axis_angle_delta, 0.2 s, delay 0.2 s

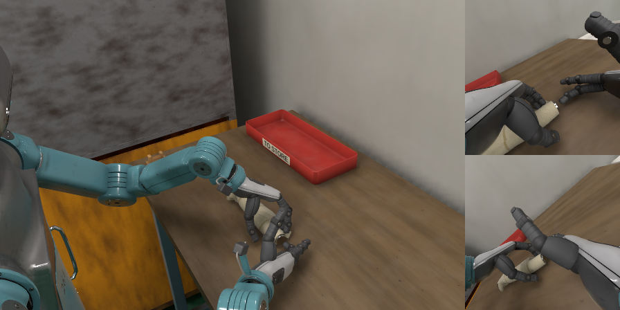R 517 -25 926, 13 97 -19, 93 -18 -31, 64, tips 114 48 54, 27 143 97, 4 111 125. L 563 18 900, -7 -34 -94, -100 7 4, 57, tips 15 -10 124, 21 -83 125, 4 -82 125. Base. Camera 224 -611 1547, 33 78 -52, 89 -44 -9

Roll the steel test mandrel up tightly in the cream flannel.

right position: 0.0 0.6 -0.2; rotation: -0.15 0.95 -0.29 0.1; gripper: 6.6; thumb: 0.2 -0.2 -0.3; index: 0.0 0.0 0.0; middle: 0.0 0.0 0.0
left position: 0.0 0.0 -0.9; rotation: 0.09 1.00 -0.02 1.5; gripper: 6.3; thumb: 0.0 0.1 0.0; index: 0.0 -0.1 0.0; middle: -0.1 -1.2 0.2
base: 0.0 0.0 0.0
